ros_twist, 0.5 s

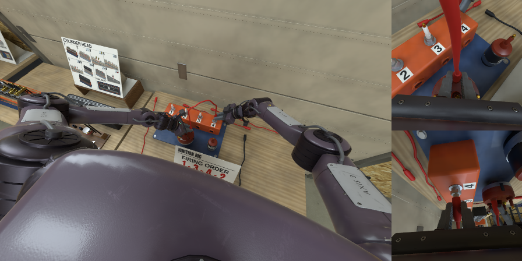R 583 85 962, 0 71 -70, -100 0 0, 16. L 460 206 942, 45 -47 -76, -72 -70 0, 16. Base. Camera 110 26 1636, 44 18 -88, 38 -93 0

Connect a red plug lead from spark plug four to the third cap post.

right_twist: {linear: {x: -0.001, y: 0.000, z: -0.006}, angular: {x: 0.00, y: 0.00, z: 0.00}}
right_gripper: {position: 0.001}
left_twist: {linear: {x: -0.001, y: 0.000, z: -0.004}, angular: {x: 0.00, y: 0.00, z: 0.00}}
left_gripper: {position: 0.000}
cmd_vel: {linear: {x: 0.000, y: 0.000}, angular: {z: 0.000}}
